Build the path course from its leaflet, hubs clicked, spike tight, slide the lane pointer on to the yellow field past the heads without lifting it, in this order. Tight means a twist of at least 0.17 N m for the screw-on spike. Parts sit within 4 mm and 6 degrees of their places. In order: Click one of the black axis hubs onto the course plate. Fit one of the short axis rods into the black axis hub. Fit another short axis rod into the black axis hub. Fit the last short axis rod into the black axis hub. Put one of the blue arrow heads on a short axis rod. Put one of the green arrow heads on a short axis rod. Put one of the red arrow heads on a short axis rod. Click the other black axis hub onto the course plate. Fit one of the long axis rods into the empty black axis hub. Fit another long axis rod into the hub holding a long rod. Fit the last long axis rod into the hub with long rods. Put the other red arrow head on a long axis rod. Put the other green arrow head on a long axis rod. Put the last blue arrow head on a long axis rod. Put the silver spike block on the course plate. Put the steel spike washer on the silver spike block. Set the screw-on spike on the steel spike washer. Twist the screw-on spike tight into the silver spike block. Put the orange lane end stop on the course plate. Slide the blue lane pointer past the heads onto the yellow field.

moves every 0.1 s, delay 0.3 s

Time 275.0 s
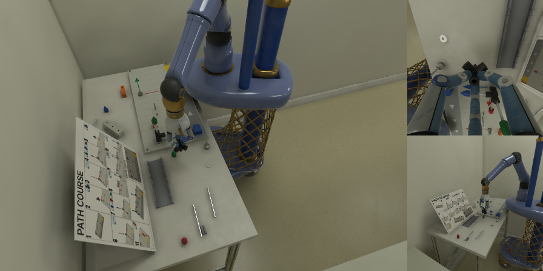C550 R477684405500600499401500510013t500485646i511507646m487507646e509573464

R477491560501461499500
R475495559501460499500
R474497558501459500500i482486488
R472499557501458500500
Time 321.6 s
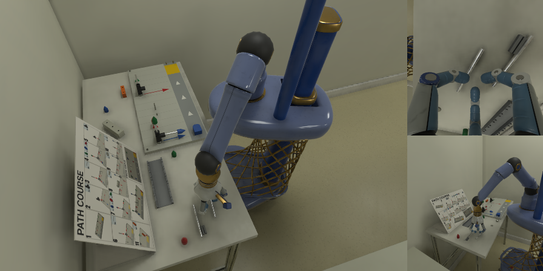C550 R503710349500600500401500483024t500480633i517510633m483510633e535592399

R501506500
R501506501
R501505501
R501504501
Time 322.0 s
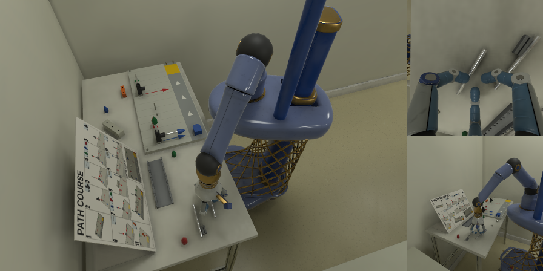C550 R504712349500600500402500482024t500480633i517510633m483510633e535593399

R500505500
R500506500
R500506500
R500505501
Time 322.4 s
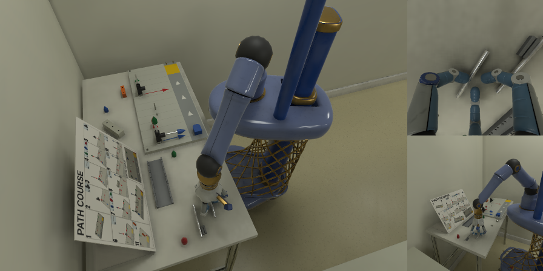C550 R504715350500600500402500482024t500480633i517510633m483510633e534594398

R500499500
R500499500
hold
hold
